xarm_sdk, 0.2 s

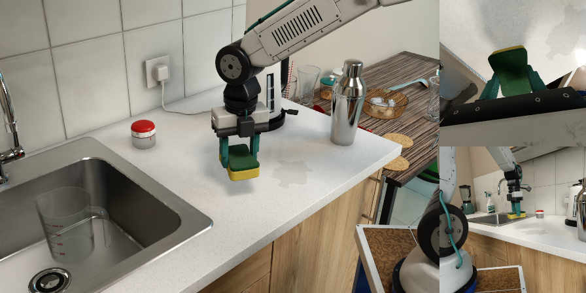R 616 -267 993, 0 0 -100, -94 -33 1, 54. Camera 630 625 1533, 3 -87 -50, -100 -4 1
arm.set_servo_cartesian([616.1, -266.6, 992.6, 179.7, -0.2, -70.9])
arm.set_gripper_position(417)

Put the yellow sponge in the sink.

arm.set_servo_cartesian([628.1, -260.2, 991.4, 179.7, -0.2, -70.9])
arm.set_gripper_position(401)
